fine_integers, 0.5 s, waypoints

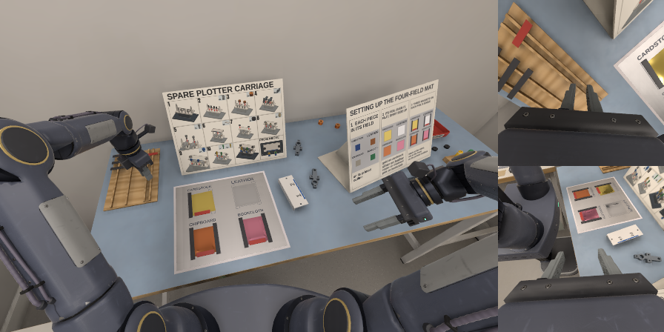R 294 -306 170, -1 73 -68, 100 0 -1, 65. L 537 330 60, -1 -3 -100, -65 -76 3, 20. Base. Head -3 50. Camera 50 -4 665, 64 -3 -77, -5 -100 0
29442,-30569,16993,-17364,-17296,-7489,6467,53695,33012,5973,29180,-10822,22,2009,0,0,0,-536,8713

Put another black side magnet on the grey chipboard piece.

29448,-30563,16988,-17360,-17297,-7484,6467,60359,43344,6715,24969,-19139,54,2009,11,8,1,-538,8713
